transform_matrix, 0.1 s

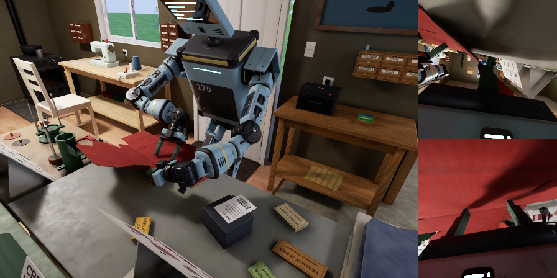R 467 -11 818, 74 12 -66, -16 99 0, 83. L 629 72 857, 1 -93 -37, 100 1 0, 0. Base. Camera 1112 696 1424, -72 -51 -48, -58 81 2
right matrix: -0.648 -0.158 0.745 0.467 -0.103 0.987 0.119 -0.011 -0.755 0.001 -0.656 0.818; gripper: 0.083
left matrix: -0.002 1.000 0.007 0.629 0.374 0.007 -0.927 0.072 -0.927 0.001 -0.374 0.857; gripper: 0.000
base: 0.000 0.000 0.000

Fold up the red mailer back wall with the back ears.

right matrix: -0.665 -0.156 0.731 0.467 -0.106 0.988 0.114 -0.012 -0.739 -0.002 -0.673 0.809
left matrix: -0.011 0.999 0.032 0.628 0.392 0.033 -0.920 0.075 -0.920 0.002 -0.392 0.840
